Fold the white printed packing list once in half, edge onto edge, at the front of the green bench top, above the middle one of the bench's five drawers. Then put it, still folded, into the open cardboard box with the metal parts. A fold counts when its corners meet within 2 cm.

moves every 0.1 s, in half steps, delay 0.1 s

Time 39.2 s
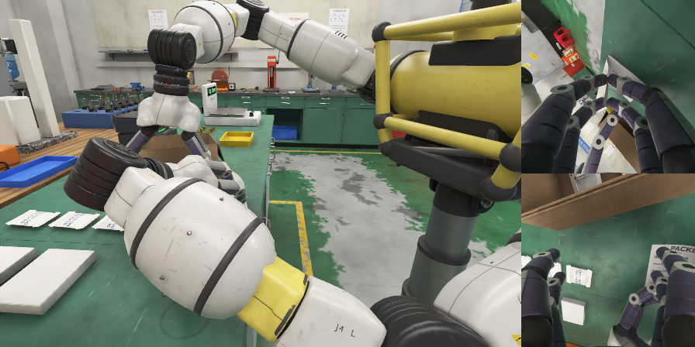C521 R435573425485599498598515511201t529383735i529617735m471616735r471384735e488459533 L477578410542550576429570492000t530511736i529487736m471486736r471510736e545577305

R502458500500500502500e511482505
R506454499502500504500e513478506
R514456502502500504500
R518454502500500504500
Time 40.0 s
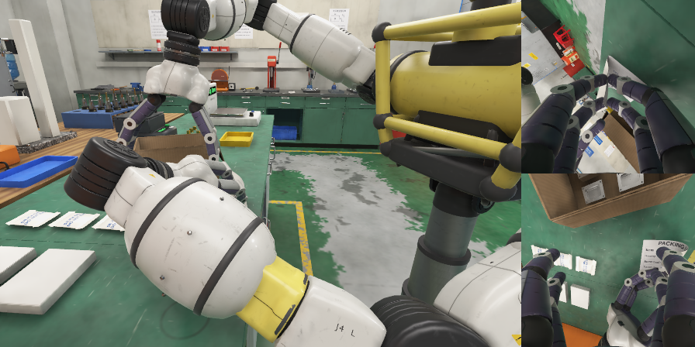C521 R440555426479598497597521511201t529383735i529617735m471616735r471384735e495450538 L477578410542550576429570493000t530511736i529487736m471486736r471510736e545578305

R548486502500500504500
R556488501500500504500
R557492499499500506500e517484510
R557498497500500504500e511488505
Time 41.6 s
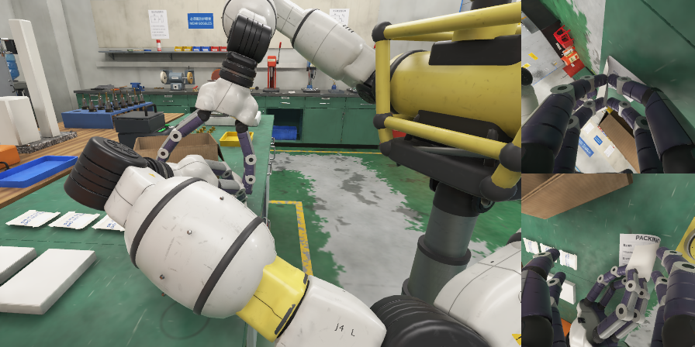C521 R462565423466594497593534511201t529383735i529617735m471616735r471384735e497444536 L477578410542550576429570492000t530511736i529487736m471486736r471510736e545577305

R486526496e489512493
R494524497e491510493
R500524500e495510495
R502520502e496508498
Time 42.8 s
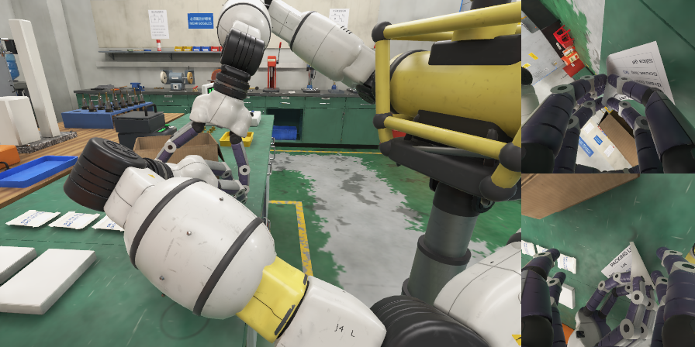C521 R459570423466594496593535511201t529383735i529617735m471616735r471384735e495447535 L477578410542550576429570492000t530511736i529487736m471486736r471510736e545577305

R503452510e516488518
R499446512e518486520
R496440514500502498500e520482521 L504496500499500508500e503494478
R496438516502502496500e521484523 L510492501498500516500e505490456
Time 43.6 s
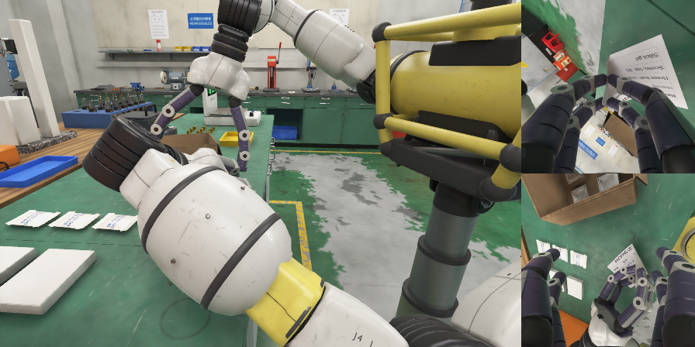C521 R458550428468595496594532511201t529383735i529617735m471616735r471384735e502443545 L479576410533558574419559491000t530511736i529487736m471486736r471510736e546577297

R426498495503502490500 L526488503498500536500e522518466
R429504489503500492500 L528488501497500538500e524518467
R433514486503500494500 L530488502497502538500
R437524486501502494500 L530488504497502538500
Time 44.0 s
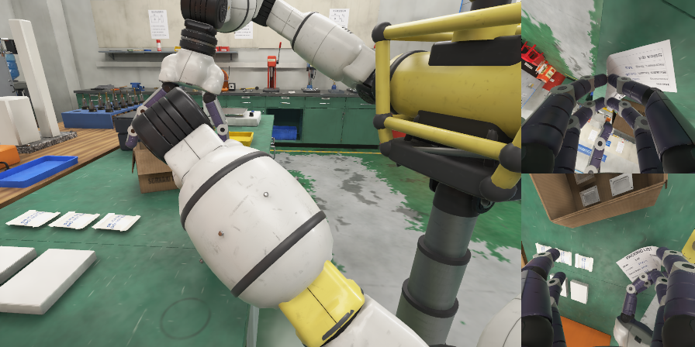C521 R445549427477597497597524512201t529383735i529617735m471616735r471384735e498447541 L484575410516567573407535489000t530511736i529487736m471486736r471510736e551580289

R443534487501502494500e474526469 L530494504498502536500
R451538490500500496500e475530473 L530494504498502536500
R463540489500500498500e476532479 L528498501498502534500
R473540489e475540487 L528500503498502532500
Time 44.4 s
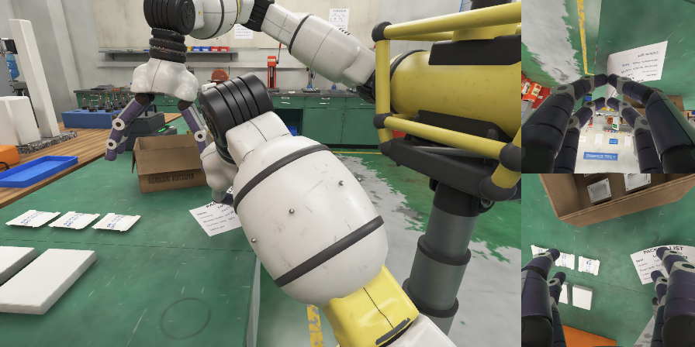C521 R433556425484599498598516511201t529383735i529617735m471616735r471384735e491452534 L489573411496571570401506488000t530511736i529487736m471486736r471510736e557583282

R481544490500500502500e477544491 L526502503498500530500
R485544492500500500500e479544493 L524502503497502526500
R491542493e480542496 L522502503497502522500
R493536493500500500500e484534496 L516500502500502518500
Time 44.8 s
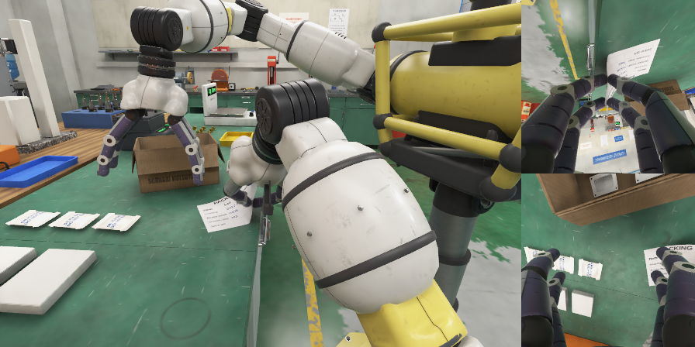C521 R428565423486599499598514512201t529383735i529617735m471616735r471384735e486462531 L494573412479570568402482489000t530511736i529487736m471486736r471510736e563587277

R497522496e492520499 L510502501
hold
L500500500500500500500
L500500500500500500500
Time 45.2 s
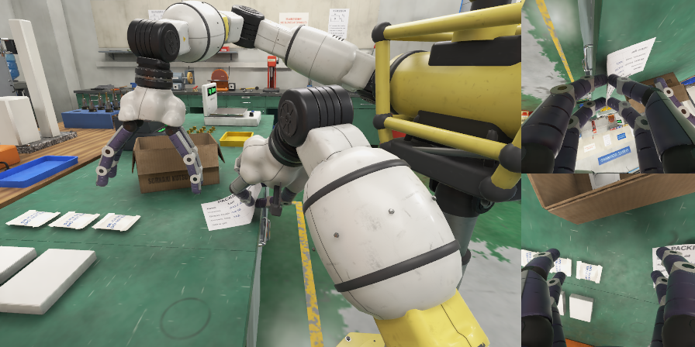C521 R427570422486599499598514512201t529383735i529617735m471616735r471384735e484466530 L496573412474568568404474489000t530511736i529487736m471486736r471510736e566589275

hold
hold
hold
R505500495500498500500
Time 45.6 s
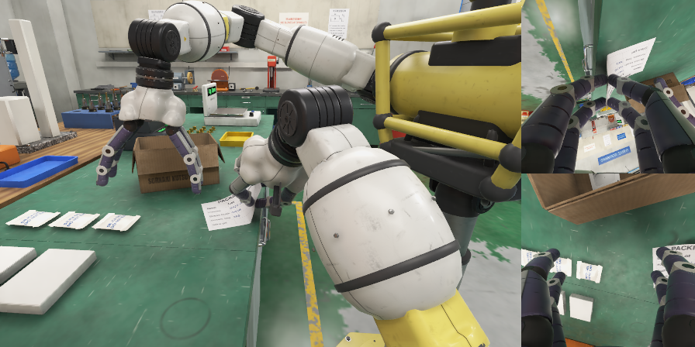C521 R427570422486599499598514512201t529383735i529617735m471616735r471384735e484466530 L496573412474568568404474489000t530511736i529487736m471486736r471510736e566589275

R510502487500496502500e496508500
R515504480500492504500e494516499
R519506478500490504500e492518499
R521512476500486504500e494516497
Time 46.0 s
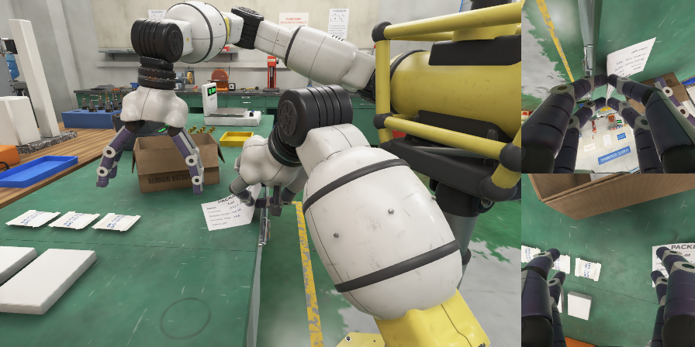C521 R429570420484599498598516515201t529383735i529617735m471616735r471384735e483468530 L496573412474568568404474489000t530511736i529487736m471486736r471510736e566589275

R519514476498486504500e496510500
R516518482498486504500
R510518487498486504500
R505522493498486504500
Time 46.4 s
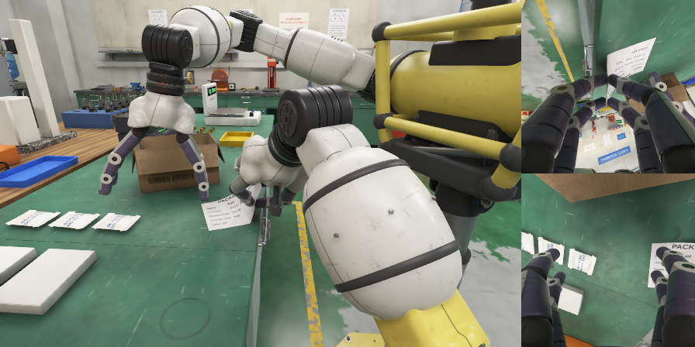C521 R433572415481598496595519524201t529383735i529617735m471616735r471384735e482470529 L496573412474568568404474489000t530511736i529487736m471486736r471510736e566589275

R502526496498490502500e500502504
R500528500498494502500e502498502
R500526502e502500502
R500518502e500502502
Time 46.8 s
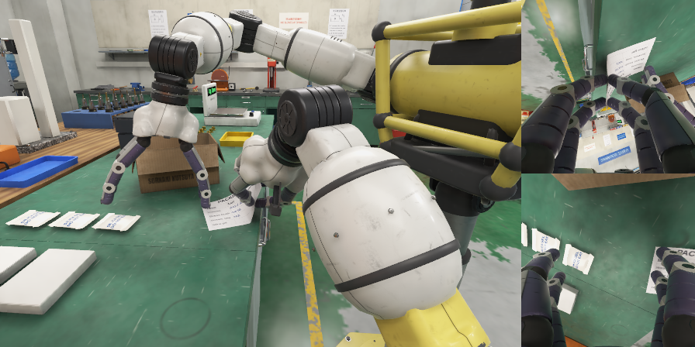C521 R433578414480598494592521532201t529383735i529617735m471616735r471384735e482470530 L496573412474568568404474489000t530511736i529487736m471486736r471510736e566589275

hold
hold
R502500500
hold
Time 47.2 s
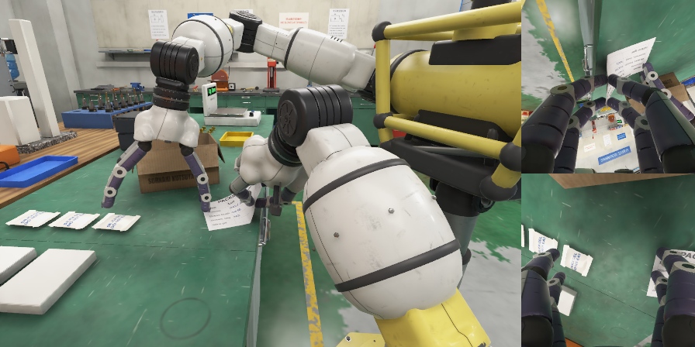C521 R433580414479598493592522532201t529383735i529617735m471616735r471384735e482471530 L496573412474568568404474489000t530511736i529487736m471486736r471510736e566589275

hold
hold
hold
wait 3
R502496498500500502500
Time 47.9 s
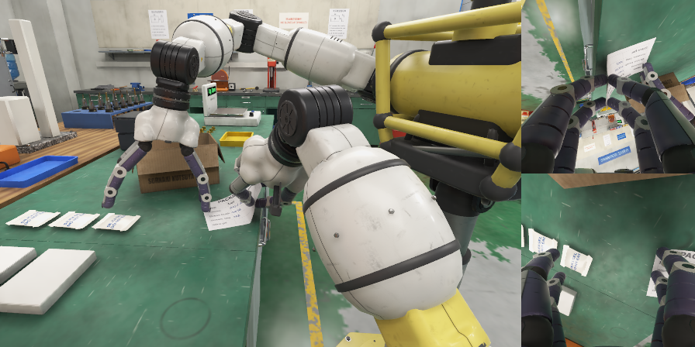C521 R433580414479598493592522532201t529383735i529617735m471616735r471384735e482471530 L496573412474568568404474489000t530511736i529487736m471486736r471510736e566589275

R506494499498500504500
R506494499497500506500e507484505
R504498498497500506500e508478501
R504504498500500504500e504486498
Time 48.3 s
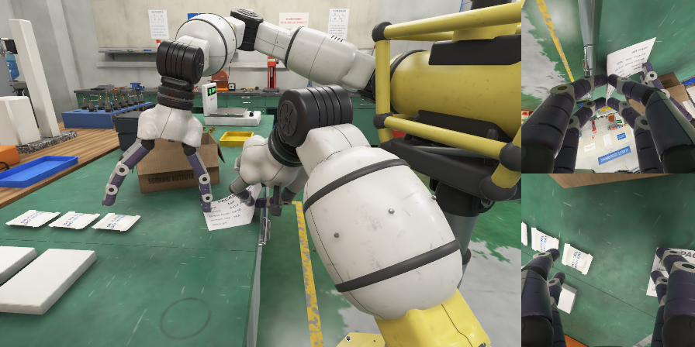C521 R434579414476597492592525531201t529383735i529617735m471616735r471384735e483469531 L496573412474568568404474489000t530511736i529487736m471486736r471510736e566589275

R502508498
R500508502500500500500
hold
R500502500
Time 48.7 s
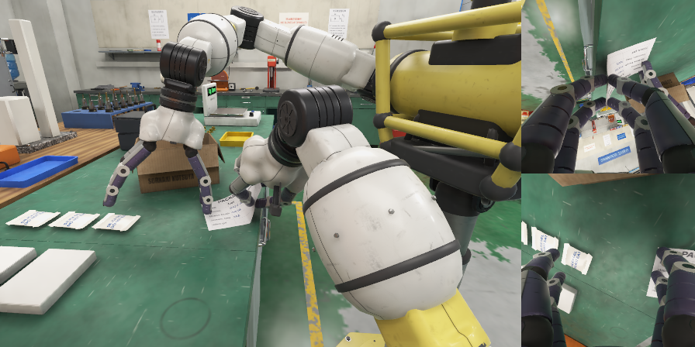C521 R434580413475597492591526531201t529383735i529617735m471617735r471384735e484467530 L496573412474568568404474489000t530511736i529487736m471486736r471510736e566589275

hold
hold
R500502502 L495500505500498496500
R500502504500500500500 L490498513501494492500
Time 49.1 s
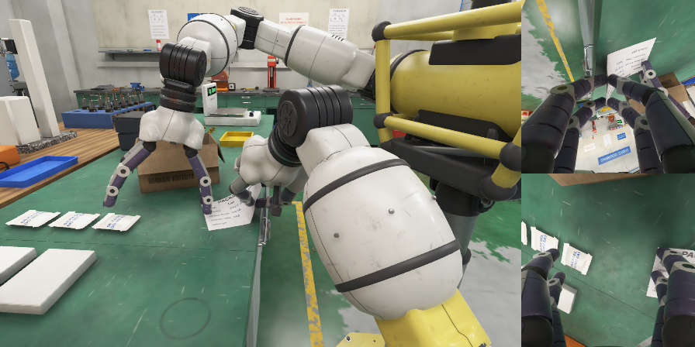C521 R434580413476597492591526531201t529383735i529617735m471617735r471384735e484467530 L496573412474569568404474489000t530511736i529487736m471486736r471510736e566589275

R497504508500500498500 L484498518503490488500
R495504507500500498500 L479498520504486484500
R495504509500500498500i500499499 L478500519504484482500
R495506509500500496500 L476498519504484482500
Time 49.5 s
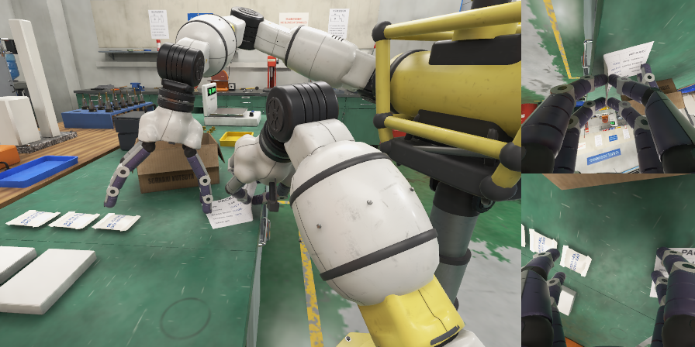C521 R434581415477597492592524532201t529383735i529617735m471617735r471384735e483468531 L492573415476569568403485481000t530511736i529487736m471486736r471510736e563588280

R495506509500500496500 L476498513504484482500
R495506507500500496500i500501500 L477498507504484480500
R495504507502500498500 L480498500505488478500
R495504509502500498500 L480500496507494477500
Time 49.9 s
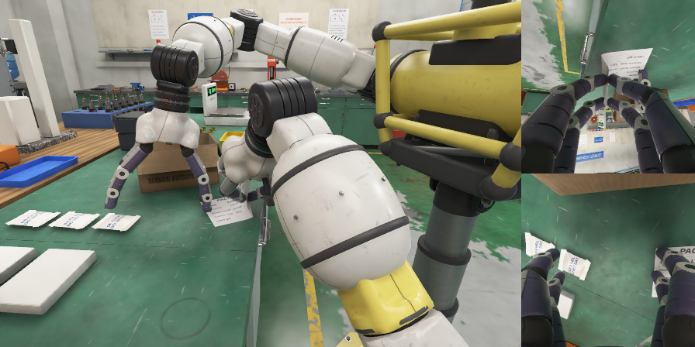C521 R433582417481598493593520532201t529383735i529617734m471617735r471384735e483469531 L487573418479571567405501470000t530511736i529487736m471486736r471510736e559588286

R493504509502500496500 L481502494509498477500
R493504509 L481504494509498477500
R495504507500500498500 L481504494506498481500e492502517
R497502506500500498500 L485504494506498483500
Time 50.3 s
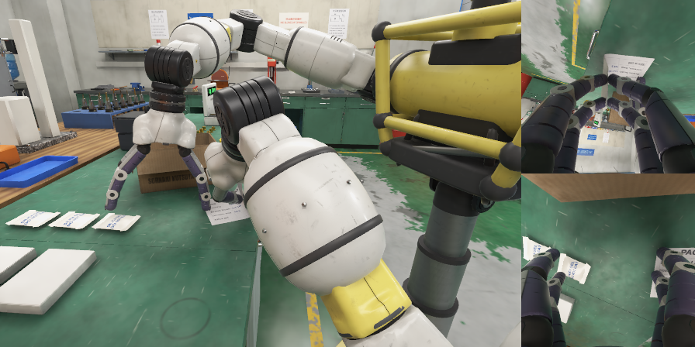C521 R432583419483598495593517532201t529383735i529617734m471617735r471384735e483470531 L484573417490570571407519469000t530511736i529487736m471486736r471510736e557587288

R497504506502500498500 L486504496506498485500
R496504503502500498500 L489504495503500488500
L494502497503500494500
L498500500500498498500
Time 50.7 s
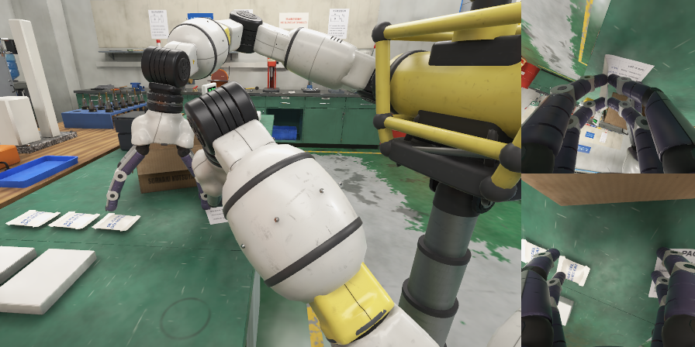C521 R431583420485599495593515532201t529383735i529617734m471617735r471384735e483470531 L481574416498568574410530470000t530511736i529487736m471486736r471510736e555587291

hold
hold
Rm500500499
L494502497502498496500
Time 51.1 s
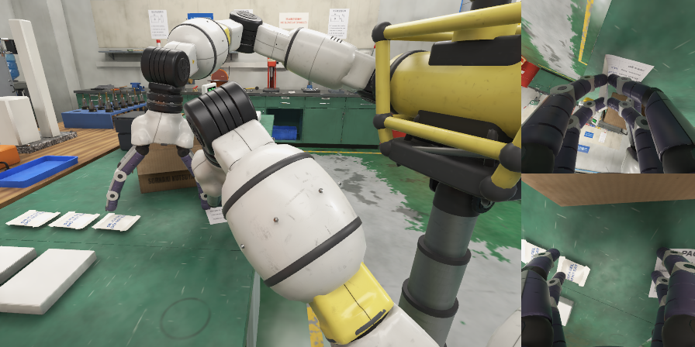C521 R431583420485599495593515532201t529383735i529617734m471617735r471384735e483471531 L481574416498568574410531469000t530511736i529487736m471486736r471510736e555587291

L491504495503494492500
Rm500501500 L487506492503492490500
L487506492505492489500
L485506492506490487500
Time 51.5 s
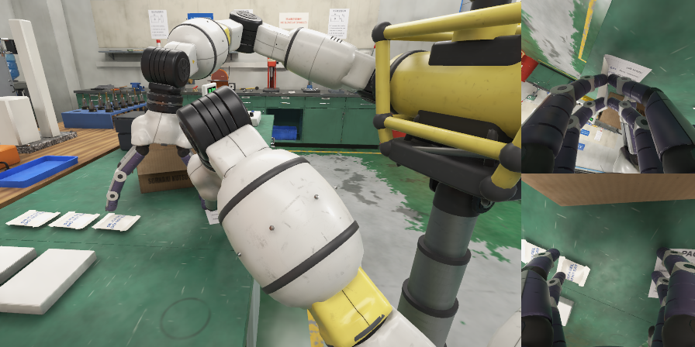C521 R431583420485599496593515532201t529383735i529617734m471617734r471384735e483470531 L479574415498566575413536466000t530511736i529487736m471486736r471510736e556587291

L483506490506488485500
Rm500499501 L483506490506486483500
L483510492506486483500
L485510494506486483500
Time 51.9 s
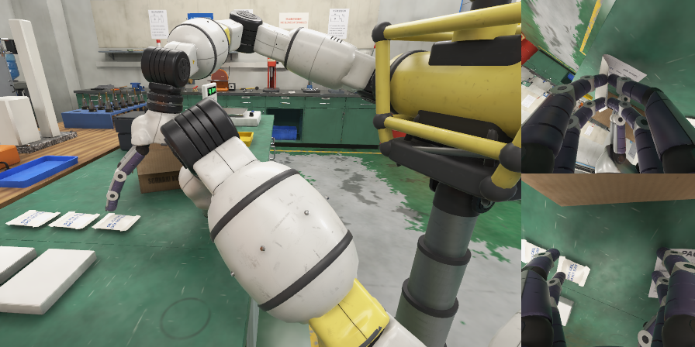C521 R431583420485599496593515532201t529383735i529617734m471617734r471384735e483470531 L476576413500563578422548461000t530511736i529487736m471486736r471510736e557589292

L487510494506484481500
Rm500499500 L491510495504484480500
L492510497500486482500
L494510499492490483500
